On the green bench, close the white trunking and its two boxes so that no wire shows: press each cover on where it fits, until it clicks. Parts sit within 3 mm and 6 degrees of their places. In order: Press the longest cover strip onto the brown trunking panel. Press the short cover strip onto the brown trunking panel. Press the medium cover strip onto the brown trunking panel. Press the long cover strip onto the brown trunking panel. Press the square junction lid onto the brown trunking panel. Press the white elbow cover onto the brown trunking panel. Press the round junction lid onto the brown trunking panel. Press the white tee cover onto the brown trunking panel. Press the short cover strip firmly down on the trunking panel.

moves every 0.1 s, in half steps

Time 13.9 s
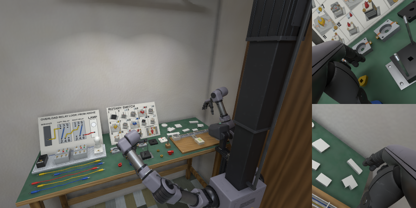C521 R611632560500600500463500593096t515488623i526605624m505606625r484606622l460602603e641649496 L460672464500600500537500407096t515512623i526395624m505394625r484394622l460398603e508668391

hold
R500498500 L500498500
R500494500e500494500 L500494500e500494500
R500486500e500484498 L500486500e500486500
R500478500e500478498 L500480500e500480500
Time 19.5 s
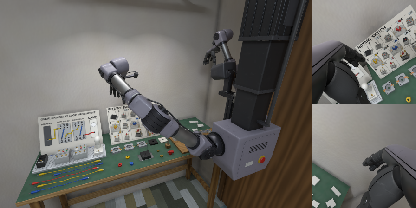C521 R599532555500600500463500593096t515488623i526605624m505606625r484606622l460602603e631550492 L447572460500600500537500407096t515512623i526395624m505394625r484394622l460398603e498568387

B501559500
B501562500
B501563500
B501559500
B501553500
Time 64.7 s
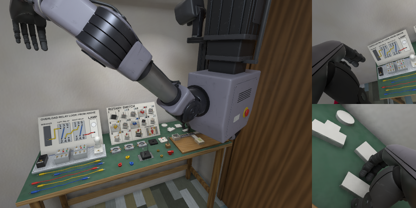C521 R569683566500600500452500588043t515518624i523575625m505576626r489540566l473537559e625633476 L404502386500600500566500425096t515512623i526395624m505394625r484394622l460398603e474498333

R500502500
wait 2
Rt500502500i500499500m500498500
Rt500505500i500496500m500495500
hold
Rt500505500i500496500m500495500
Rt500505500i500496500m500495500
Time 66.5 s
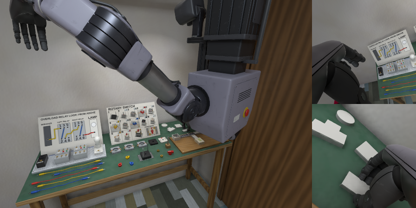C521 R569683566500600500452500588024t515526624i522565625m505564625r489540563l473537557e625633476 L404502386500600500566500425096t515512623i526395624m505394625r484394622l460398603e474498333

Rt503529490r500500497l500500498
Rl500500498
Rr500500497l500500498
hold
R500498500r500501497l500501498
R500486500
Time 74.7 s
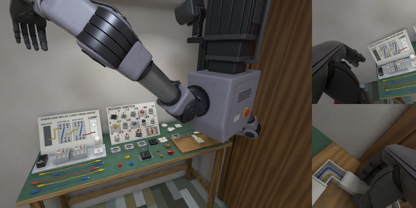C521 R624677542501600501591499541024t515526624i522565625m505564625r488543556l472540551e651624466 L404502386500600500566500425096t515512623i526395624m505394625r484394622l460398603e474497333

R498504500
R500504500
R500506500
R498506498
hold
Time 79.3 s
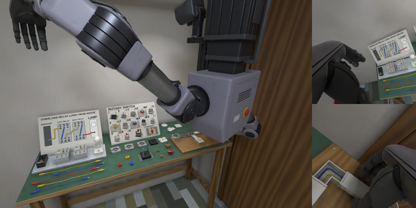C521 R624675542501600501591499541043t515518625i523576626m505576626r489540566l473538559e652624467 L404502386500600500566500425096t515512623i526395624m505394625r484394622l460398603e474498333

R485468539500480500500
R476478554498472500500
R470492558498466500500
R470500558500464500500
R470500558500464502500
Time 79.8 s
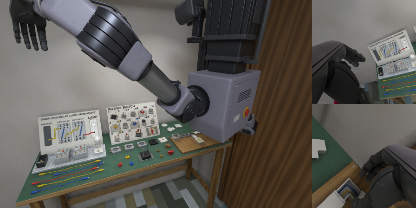C521 R618670556501600500577499564043t515518625i523576626m505576626r489540566l473538559e650623475 L404502386500600500566500425096t515512623i526395624m505394625r484394622l460398603e474498333

R473500564500464502500
R473500568502464500500
R475502566502464500500
R475502562500464502500
R477502562500464502500
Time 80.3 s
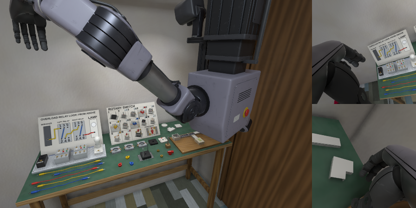C521 R611670573500600500552500586043t515518625i523576626m505576626r489540566l473538559e645623484 L404502386500600500566500425096t515512623i526395624m505394625r484394622l460398603e474497333

R477502562502466500500
R473498564502464500500
R471494564500464502500
R475494566500464502500
R475498566502464500500
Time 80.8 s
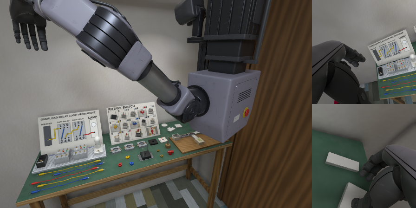C521 R604670590500600499521501598043t515518625i523576626m505576626r489540566l473538559e638621494 L404502386500600500566500425096t515512623i526395624m505394625r484394622l460398603e474497333

R473500566502464500500
R471502566500464502500
R474514558500468502500
R478530548502474500500
R484542527502484500500
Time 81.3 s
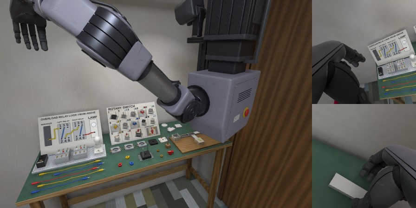C521 R597673607500600499490501600043t515518625i523576626m505576626r489540566l473538559e626619505 L404502386500600500566500425096t515512623i526395624m505394625r484394622l460398603e474497333

R495538508
R502526500500500500500
hold
R498500500
hold
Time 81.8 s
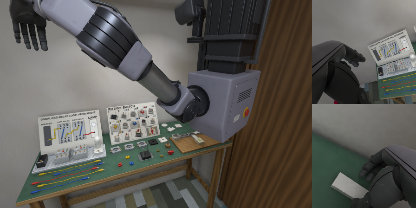C521 R597678608500600499488501599043t515518625i523576626m505576626r489540566l473538559e622619506 L404502386500600500566500425096t515512623i526395624m505394625r484394622l460398603e474497333

hold
R498504498
R498508496
R498510496
R498508500
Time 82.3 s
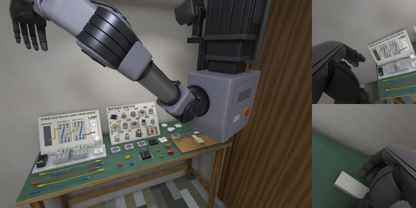C521 R596679607500600499488501599043t515518625i523576626m505576626r489540566l473538559e621619506 L404502386500600500566500425096t515512623i526395624m505394625r484394622l460398603e474498333

R500508502
R500510500
R500508498
R500506500
R502506500
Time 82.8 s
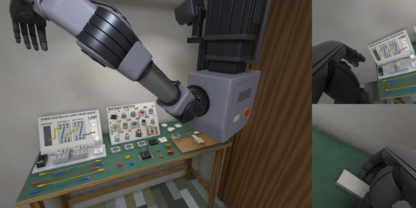C521 R596682607500600499488501599043t515518625i523576626m505576626r489540566l473538559e620620506 L404502386500600500566500425096t515512623i526395624m505394625r484394622l460398603e474498333

R500506500
R498504498
R498502498
R500504498
hold
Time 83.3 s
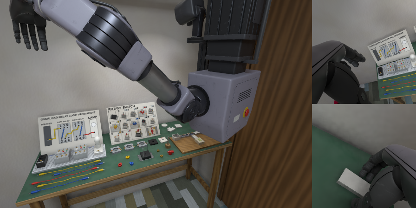C521 R596683607500600500488500599043t515518625i523576626m505575625r489540566l473538559e620620505 L404502386500600500566500425096t515512623i526395624m505394625r484394622l460398603e474498333

R500504500
hold
R500500500
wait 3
Rm500501500
hold
Rt500502500i500498500m500498500
Rt500505500i500495500m500495500
Rt500505500
Rt500505500i499495500m500495500
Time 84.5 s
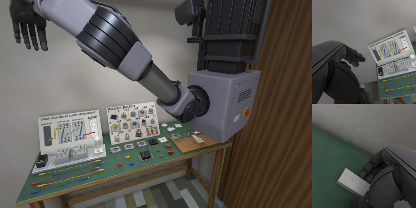C521 R596683607500600500488500599035t515522625i523572626m505571625r489540566l473538559e620620506 L404502386500600500566500425096t515512623i526395624m505394625r484394622l460398603e474498333

Rt500505500i499494500m500495500
Rt500505500m500495500
Rt500505500i499494500m500495500
Rt501505499i500497499m500498499
Rt502516495i499492497m500493497r500500498l500500498
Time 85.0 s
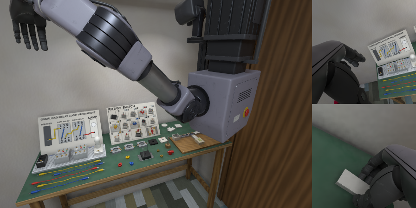C521 R596683607500600499488500599027t515525625i522567626m505567626r489540566l473538559e620620506 L404502386500600500566500425096t515512623i526395624m505394625r484394622l460398603e474498333

Rt503527491i499488496m500489495r500500497
Rt503529490i499486496m500487495l500500497
R500500500i499485496r500500497
Rm500486494r500500497l500500498
Rl500500498
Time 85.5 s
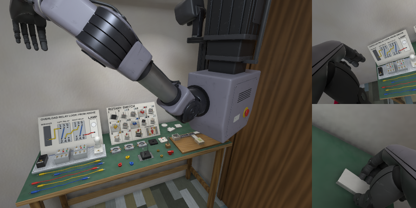C521 R596683607500600499488501599024t515527624i522566625m505566625r489540561l473538556e620620505 L404502386500600500566500425096t515512623i526395624m505394625r484394622l460398603e474498333

Rt503528490r500500497l500500498
R500498500
R500484500m500487495r500501497l500501498
R500466500
R498446494
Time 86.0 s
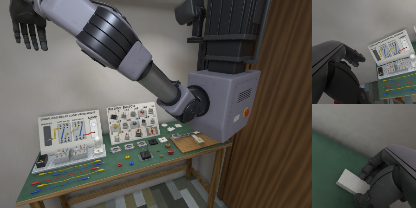C521 R596678607500600500488500599024t514527624i522566625m505566625r488541558l473539553e621619505 L404502386500600500566500425096t515512623i526395624m505394625r484394622l460398603e474498333

R493436485500498500500t504528490r500501498l500501498
R481452463500494500500
R470480444500492500500
R462496429498492500500
R460498425498492502500
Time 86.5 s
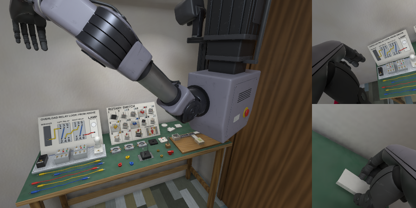C521 R589669594500600500483500599024t514527624i522566625m505566625r488542556l472539551e630622498 L404502386500600500566500425096t515512623i526395624m505394625r484394622l460398603e474498333

R460498427500492502500
R462502427500492500500
R462502427498490500500
R464500428498490500500
R466500428500492500500
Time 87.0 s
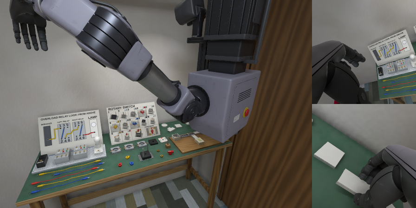C521 R579669574500600501475499597024t514527624i522566625m505566625r488542556l472539551e632628485 L404502386500600500566500425096t515512623i526395624m505394625r484394622l460398603e474498333

R464500426500492500500
R462500427498490500500
R463500431498490502500
R463502431498492502500
R463502431500492500500
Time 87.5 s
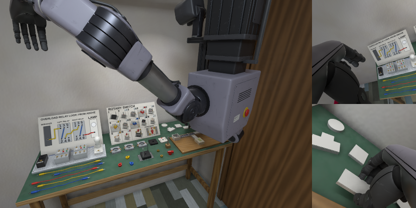C521 R569669555499600500467499595024t514527624i522566625m505566625r488542556l472539551e626634469 L404502386500600500566500425096t515512623i526395624m505394625r484394622l460398603e474498333

R461500431500492500500
R463500433500492500500
R465500434498494500500
R467502438498496500500
R476514454500496500500
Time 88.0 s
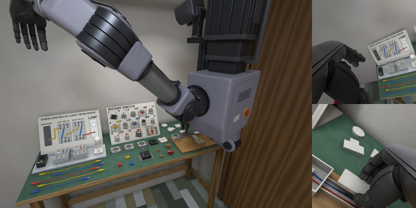C521 R559669537499600500462499593024t514527624i522566625m505566625r488542556l472539551e613637449 L404502386500600500566500425096t515512623i526395624m505394625r484394622l460398603e474498333

R488526469500498500500
R497522486
hold
hold
hold
R498500500
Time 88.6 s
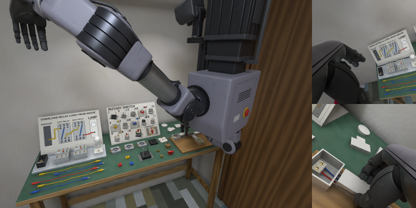C521 R558673534499600500462499592024t514527624i522566625m505566625r488542556l472539551e610637444 L404502386500600500566500425096t515512623i526395624m505394625r484394622l460398603e474498333

R496502498500500502500
R494506496500502504500
R496510496
R498510498
hold
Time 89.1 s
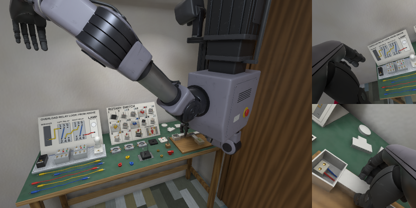C521 R557674534498600500463499593024t514527624i522566625m505566625r488542556l472539551e610637443 L404502386500600500566500425096t515512623i526395624m505394625r484394622l460398603e474498333

hold
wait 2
R500502502
hold
R500502500
R500502500
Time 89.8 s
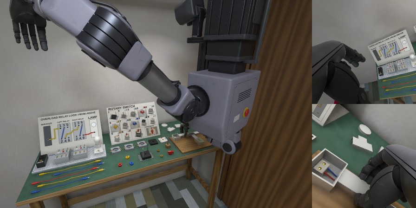C521 R557675534498600501463499593024t514527624i522566625m505566625r488542556l472539551e610637443 L404502386500600500566500425096t515512623i526395624m505394625r484394622l460398603e474498333

R500504500
hold
R500502500
R500504500
R500506500
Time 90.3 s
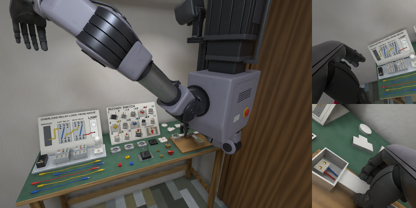C521 R557676534498600500463499593024t514527624i522566625m505566625r488542556l472539551e610637443 L404502386500600500566500425096t515512623i526395624m505394625r484394622l460398603e474498333

R500506500
R500504500
hold
R500504500
R500504500
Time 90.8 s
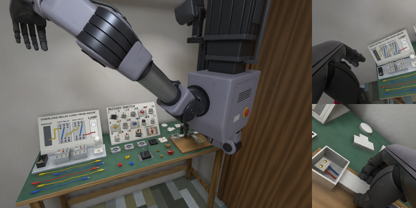C521 R557677534498600500463499593024t514527624i522566625m505566625r488542556l472539551e610637443 L404502386500600500566500425096t515512623i526395624m505394625r484394622l460398603e474498333

R500504500
R500504500
R500504500
R500506500
R500506500
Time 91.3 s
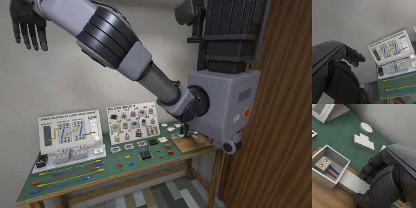C521 R557677534498600501463499593024t514527624i522566625m505566625r488542556l472539551e610637443 L404502386500600500566500425096t515512623i526395624m505394625r484394622l460398603e474497333

R500500500
hold
hold
Rt505528490i499485495r500501500l500501499
hold
hold
hold
R500498500
hold
hold
R500500500
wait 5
Rt502516496i499492498m500493498
Rt500502500i500499500m500499500
Rt500499500i500501500m500501500
hold
Rt500500499i500501500m500501500
Rt500499500i500501500
Rt500496500i500504500m500504500
Rt501493500i501506500m500507500r500498504l500498504
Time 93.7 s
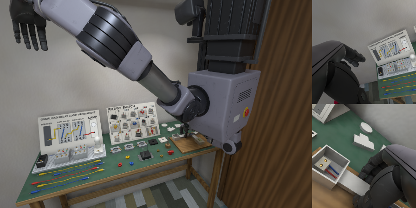C521 R557677534498600501463499593033t515523624i523570626m505570625r488543556l472540550e610637443 L404502386500600500566500425096t515512623i526395624m505394625r484394622l460398603e474498333

Rt501495500m500506500r500499505l501497505
Rt500498500m500502500r500499505l501498506
Rr500499506l500499505
Rl500500504
Rt500501500r500499504
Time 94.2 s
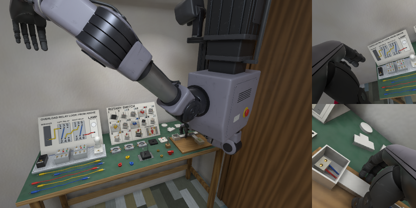C521 R557677534498600501463499593040t515519624i523574626m505574625r489540565l473537558e610637443 L404502386500600500566500425096t515512623i526395624m505394625r484394622l460398603e474498333

hold
hold
R500486500t500497500i500502500m500503500
R498470504t500494500i501506500m500507500
R498464520t500491500i501509500m500510500
R497466538t500489500i501511500m500511500
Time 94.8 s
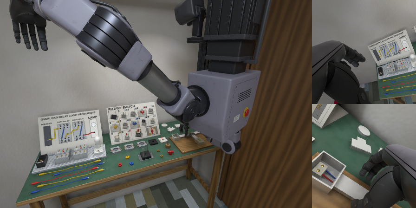C521 R557673535497600501463499593050t515515624i523580626m505580626r489540566l473538559e610637445 L404502386500600500566500425096t515512623i526395624m505394625r484394622l460398603e474498333

R498478554498502498500t500490500i501510500m500510500
R497490562498504498500t500493500m500506500
R495496567500504500500
R495498569500504500500
R497498568500504500500
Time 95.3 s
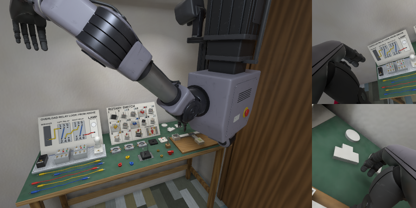C521 R556670552498600499465500594070t515505625i524589626m505589626r489540566l473538559e610637463 L404502386500600500566500425096t515512623i526395624m505394625r484394622l460398603e474498333

R497498570502504498500
R495500569502504498500
R493502567500504500500
R495500565500504500500
R495500567
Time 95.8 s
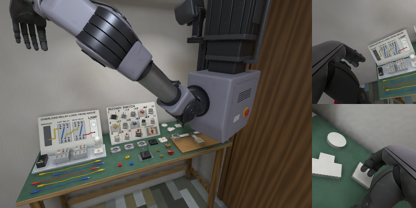C521 R555670570499600499469500595070t515504625i524589626m505589626r489540566l473538559e607634480 L404502386500600500566500425096t515512623i526395624m505394625r484394622l460398603e474497333

R491502567502504500500
R491504563
R490518555500504498500
R495530542
R498536522502502500500
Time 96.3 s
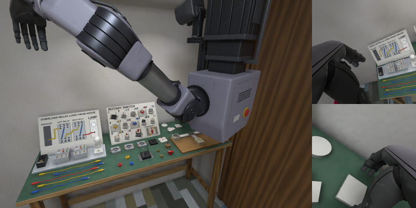C521 R553673586500600499471501596070t515504625i524589626m505589626r489540566l473538559e599629492 L404502386500600500566500425096t515512623i526395624m505394625r484394622l460398603e474497333

R501532508
R500522498
hold
hold
hold
R500502500
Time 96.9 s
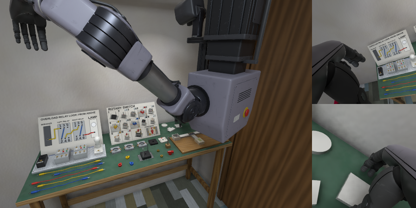C521 R553678587500600500472500596070t515504625i524589626m505589626r489540566l473538559e598629492 L404502386500600500566500425096t515512623i526395624m505394625r484394622l460398603e474498333

R502506500
R504508500
R504508502
R502508502
R502508500
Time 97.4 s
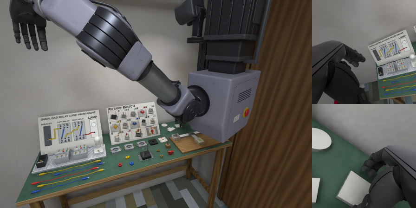C521 R554680587500600500472500596070t515504625i524589626m505589626r489540566l473538559e599629492 L404502386500600500566500425096t515512623i526395624m505394625r484394622l460398603e474498333

R502510498
R500510500
R500508500
R500506500
hold
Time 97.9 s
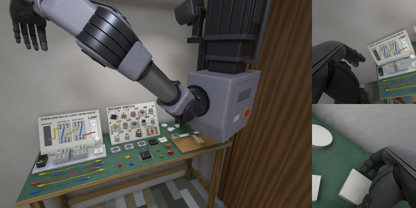C521 R554682587500600500472500596070t515504625i524589626m505589626r489540566l473538559e599629491 L404502386500600500566500425096t515512623i526395624m505394625r484394622l460398603e474498333

R500504500
hold
R498502502
R498502502
hold
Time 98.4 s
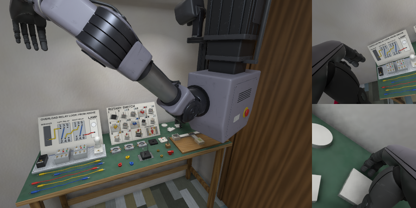C521 R554683587500600500472500596070t515504625i524589626m505589625r489540566l473538559e598629492 L404502386500600500566500425096t515512623i526395624m505394625r484394622l460398603e474498333

hold
hold
Rm500501500
hold
R502502498
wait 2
R500502500
hold
Rt500503500i500498500m500497500
Rt500505500i500497500m500495500
hold
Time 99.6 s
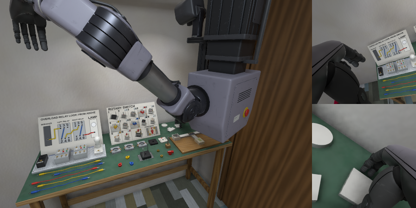C521 R554683587500600500472500596067t515506624i524588626m505588625r489540566l473538559e598629491 L404502386500600500566500425096t515512623i526395624m505394625r484394622l460398603e474498333

Rt500504500i500497500m500495500
Rt500504500i500497500m500495500
Rt500504500i500496500m500495500
Rt500504500m500495500
Rt500504500i500496500m500495500
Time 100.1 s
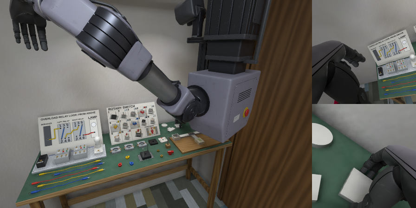C521 R554683587500600500472500596058t515510624i524584626m505582625r489540566l473538559e598629492 L404502386500600500566500425096t515512623i526395624m505394625r484394622l460398603e474498333

Rt500499500i500496500m500500501
Ri500496500m500501500
Ri500496500
Ri500495500
hold
Rt500501500i500500499
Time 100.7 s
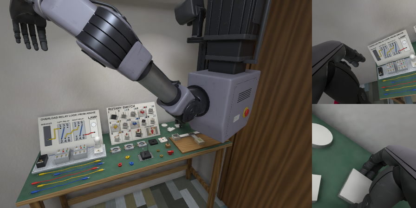C521 R554683587500600500472500596058t514509624i523580626m505582625r489540566l473538559e598629491 L404502386500600500566500425096t515512623i526395624m505394625r484394622l460398603e474498333

Rt501512499i500496499m500494499r500500499l500500499
Rt502524497i499490499m500489498r500500497l500500498
Rt502531495i499486498m500486497
Ri499485498r500500497l500500498
Rt502530494i499483497m500485497r500500497l500500498
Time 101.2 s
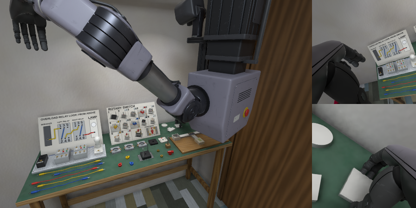C521 R554683587500600500472500596053t514512624i523580625m505580625r489540562l473538557e598629491 L404502386500600500566500425096t515512623i526395624m505394625r484394622l460398603e474498333

Rl500500498
Rr500500497l500500498
hold
Rt503530494r500501497l500501498
R502494500
R502480500
